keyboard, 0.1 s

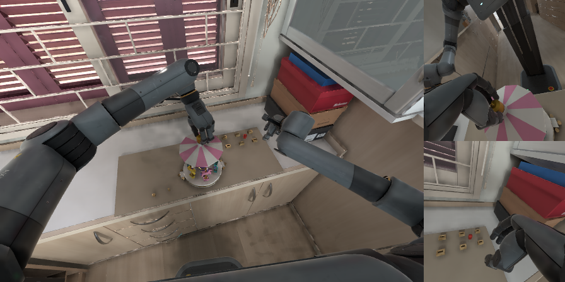R 233 546 486, -28 95 14, 44 0 90, 34, tips 16 22 124, 26 72 125, 6 72 124, -13 40 66. L -43 482 410, 0 100 0, -67 0 74, 25, tips 17 -25 124, 25 -67 124, 6 -67 124, -13 -40 67. Base. Camera 730, 0 78 63, 100 0 0

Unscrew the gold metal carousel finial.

L> q10 x18 thumb 0 -3 0 index 0 2 0 middle 0 1 0
